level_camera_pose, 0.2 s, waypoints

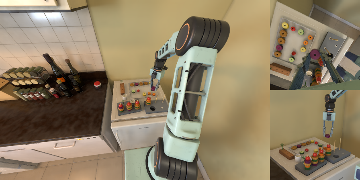R 165 544 565, -1 100 1, 72 1 -69, 39. Base. Camera 718, 0 72 70, 100 0 0
R541636391499600501572501431039 B500500500

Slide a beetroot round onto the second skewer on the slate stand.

R548633384500600500570500428034
